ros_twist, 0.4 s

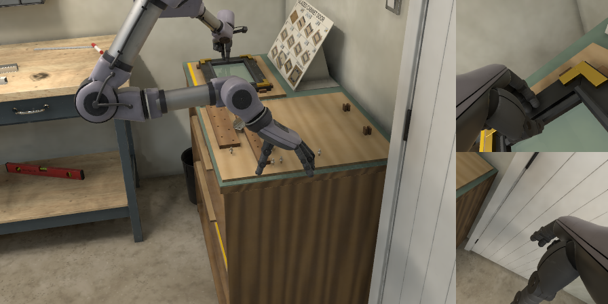R 257 -318 173, -1 -10 -100, 100 5 -2, 96, tips 15 -12 123, 26 105 124, 5 106 125, -16 106 122, -40 102 103. L 125 803 51, 0 0 -100, 17 -99 0, 20, tips 15 -29 124, 22 -64 126, 5 -65 126, -11 -40 66, -27 -37 59. Base. Camera 137 -1367 843, -1 86 -51, 100 -1 -4

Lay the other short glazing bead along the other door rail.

right_twist: {linear: {x: 0.000, y: 0.000, z: 0.000}, angular: {x: 0.00, y: 0.00, z: 0.00}}
right_gripper: {position: 0.096}
right_thumb: {thumb_x: 0.000, thumb_y: 0.000, thumb_z: 0.000}
right_index: {index_x: 0.000, index_y: 0.000, index_z: 0.000}
right_middle: {middle_x: 0.000, middle_y: 0.000, middle_z: 0.000}
right_ring: {ring_x: 0.000, ring_y: 0.000, ring_z: 0.000}
right_little: {little_x: 0.000, little_y: 0.000, little_z: 0.000}
left_twist: {linear: {x: -0.002, y: 0.014, z: 0.013}, angular: {x: 0.00, y: 0.00, z: 0.00}}
left_gripper: {position: 0.020}
left_thumb: {thumb_x: 0.000, thumb_y: 0.000, thumb_z: 0.000}
left_index: {index_x: 0.000, index_y: 0.000, index_z: 0.000}
left_middle: {middle_x: 0.000, middle_y: 0.000, middle_z: 0.000}
left_ring: {ring_x: 0.000, ring_y: 0.000, ring_z: 0.000}
left_little: {little_x: 0.000, little_y: 0.000, little_z: 0.000}
cmd_vel: {linear: {x: 0.000, y: 0.000}, angular: {z: 0.000}}
